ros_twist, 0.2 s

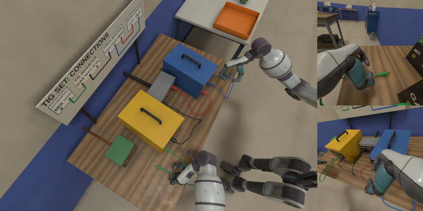R 532 -326 270, -24 61 -76, 97 10 -23, 19, tips 24 31 133, 25 86 135, 9 55 94. L 593 308 72, 57 7 -82, 14 -99 1, 11, tips 24 -36 133, 26 -81 135, 9 -54 93. Base. Camera 648 390 1211, 19 -35 -92, -88 -48 0

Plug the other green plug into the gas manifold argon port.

right_twist: {linear: {x: 0.000, y: 0.000, z: 0.000}, angular: {x: 0.00, y: 0.00, z: 0.00}}
right_gripper: {position: 0.019}
right_thumb: {thumb_x: 0.000, thumb_y: 0.000, thumb_z: 0.000}
right_index: {index_x: 0.000, index_y: 0.000, index_z: 0.000}
right_middle: {middle_x: 0.000, middle_y: 0.000, middle_z: 0.000}
left_twist: {linear: {x: 0.074, y: 0.012, z: -0.042}, angular: {x: 0.01, y: -0.02, z: -0.02}}
left_gripper: {position: 0.011}
left_thumb: {thumb_x: 0.000, thumb_y: 0.000, thumb_z: 0.000}
left_index: {index_x: 0.000, index_y: 0.000, index_z: 0.000}
left_middle: {middle_x: 0.000, middle_y: 0.000, middle_z: 0.000}
cmd_vel: {linear: {x: 0.000, y: 0.000}, angular: {z: 0.00}}
